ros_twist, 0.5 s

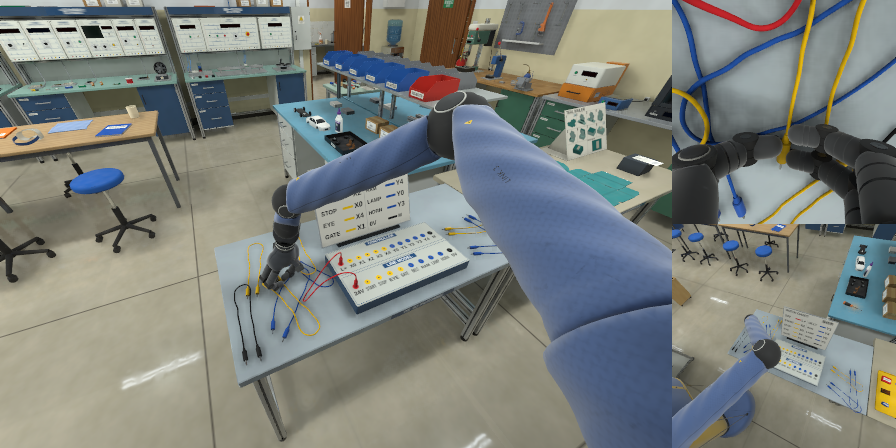R 783 127 5, 7 19 -98, -65 75 10, 4, tips 0 -13 159, 15 13 157, -15 13 161. Base. Head -5 38. Camera 144 -10 754, 78 -7 -62, -9 -100 0

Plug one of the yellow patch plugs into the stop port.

twist: {linear: {x: 0.000, y: 0.002, z: 0.022}, angular: {x: 0.00, y: 0.00, z: 0.00}}
gripper: {position: 0.000}
thumb: {thumb_x: 0.000, thumb_y: 0.000, thumb_z: 0.000}
index: {index_x: 0.000, index_y: 0.000, index_z: 0.000}
middle: {middle_x: 0.000, middle_y: 0.000, middle_z: 0.000}
cmd_vel: {linear: {x: 0.000, y: 0.000}, angular: {z: 0.000}}
head: {pan: 0.00, tilt: 0.00}
